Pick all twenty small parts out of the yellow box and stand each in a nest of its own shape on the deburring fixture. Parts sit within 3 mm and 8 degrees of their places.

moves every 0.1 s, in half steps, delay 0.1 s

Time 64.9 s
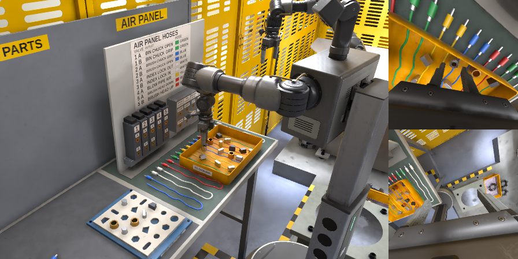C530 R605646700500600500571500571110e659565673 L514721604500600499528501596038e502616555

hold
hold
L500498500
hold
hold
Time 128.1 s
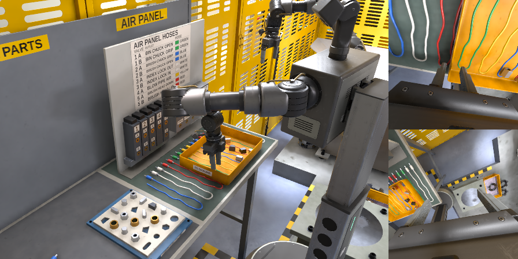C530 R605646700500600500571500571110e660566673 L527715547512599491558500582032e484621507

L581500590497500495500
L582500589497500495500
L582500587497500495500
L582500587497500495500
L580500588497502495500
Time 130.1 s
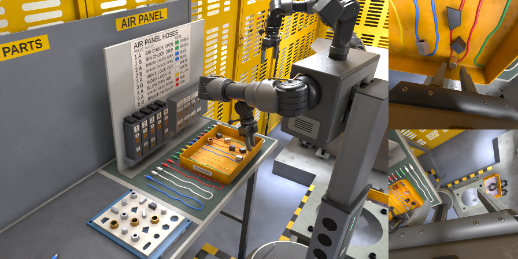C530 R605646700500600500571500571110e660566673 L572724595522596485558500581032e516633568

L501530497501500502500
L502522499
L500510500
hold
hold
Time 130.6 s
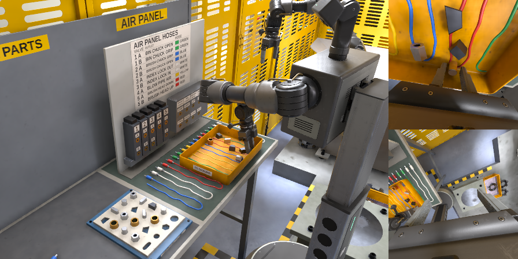C530 R605646700500600500571500571110e660566673 L572729595521597485558500581032e517637568

L499500498500500500467
hold
hold
hold
L500492500
L500478500
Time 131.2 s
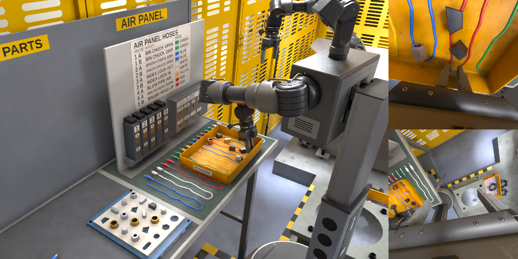C530 R605646700500600500571500571110e660566673 L572729595521597485558500581018e517637567

L494456492
L482432476
L463424451
L446436428e430448438
L433458410e427442426
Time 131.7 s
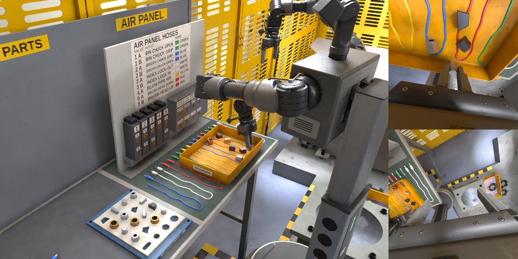C530 R605646700500600500571500571110e660566673 L569718591521597485558500581018e511629564

L427480402499498498500e428450415
L426492400
L426498400
L427500402
L426502400
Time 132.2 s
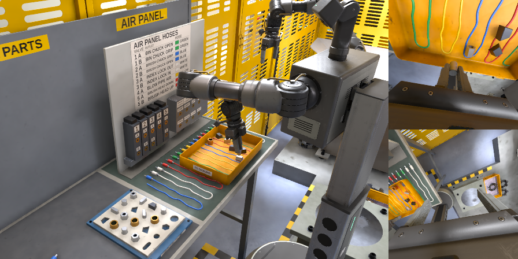C530 R605646700500600500571500571110e660566673 L551712568522597486557499582018e494620542

L425500398
L425500398e466486374
L425500398e475482374
L427498402
L426498400
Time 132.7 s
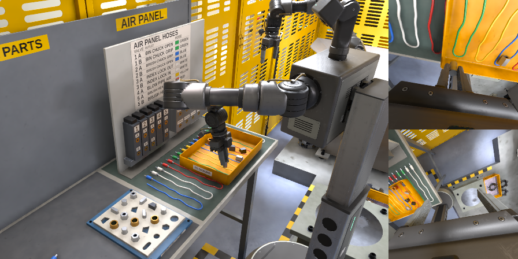C530 R605646700500600500571500571110e660566673 L531712542522597486557499582018e483617506

L426500400
L426500400
L426500400
L426502400
L424502401
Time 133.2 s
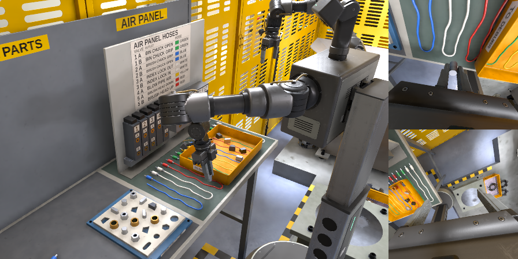C530 R605646700500600500571500571110e660566673 L515712520522597486557499582018e485615480

L424502401
L426502400
L426506400
L426506400
L427508402
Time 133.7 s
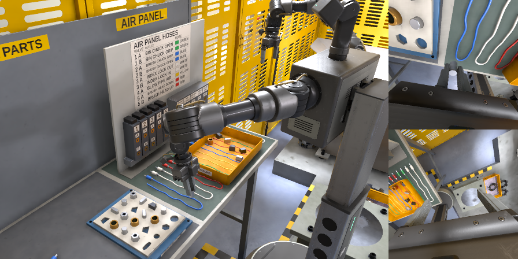C530 R605646700500600500571500571110e660566673 L496713496522597486557499582018e493615456

L427508402
L425512403
L425514403
L427518408499498503500e503500496
L433522415e493498508
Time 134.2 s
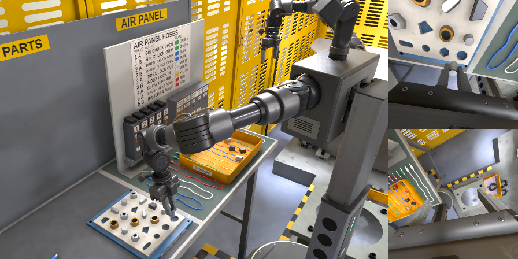C530 R605646700500600500571500571110e660566673 L476716470522596486557499582018e498616446

L447526435e486506518
L468528462
L486522485
L496512497
hold
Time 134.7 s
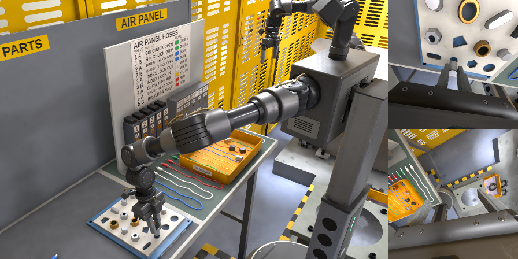C530 R604646700500600500571500571110e660566673 L468722458522597486557500582018e497617449

hold
hold
L498506501499500498500
L498514501
L498518501
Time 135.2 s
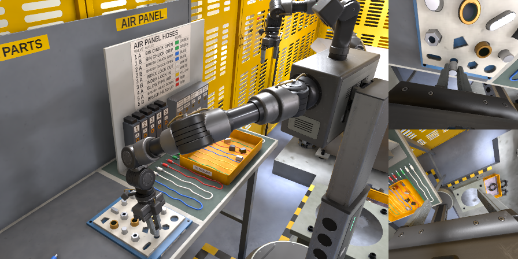C530 R605646700500600500571500571110e660566673 L467722458521597486557500582018e496617450

L501518502
L500516500
L502512499500500500510e501512502
L500506500500500500508e502512499
hold
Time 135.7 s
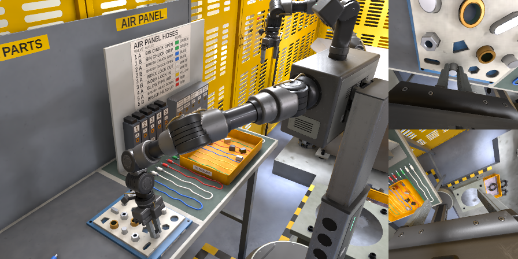C530 R605646700500600500571500571110e660566673 L467727459522596485557500582018e495619452

L500500500
L500498500
L500486500
L501470502
L504444505
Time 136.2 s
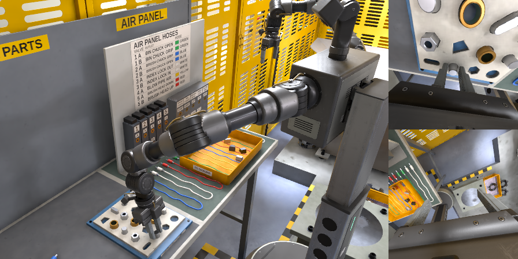C530 R605646700500600500571500571110e660566673 L467726459522596485557500582026e496620452

L513430514
L533446546499500498500
L555476578497498495515
L567496599497498493500
L570500604496496491500
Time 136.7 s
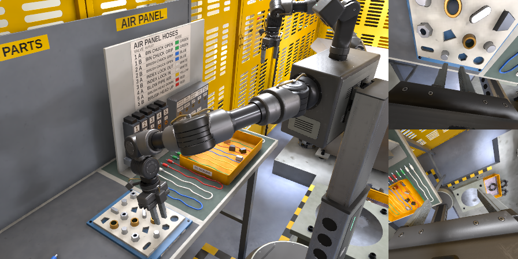C530 R605645700500600500571500571110e660566673 L473715466523596485556500583029e498616447

L572502603496496491500e471500547
L572500603496496491500
L571498601496496491500
L573500602496496491500e466500574
L573502602496496491500e466498583
